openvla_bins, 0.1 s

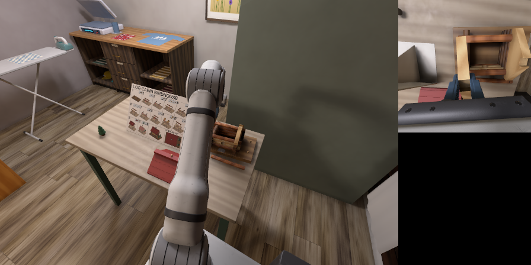R 78 -94 975, 0 75 66, 95 21 -23, 19. Base. Head -59 42. Camera 793, 0 -74 -67

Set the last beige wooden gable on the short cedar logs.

131 132 135 128 131 130 23 128 128 128 128 128
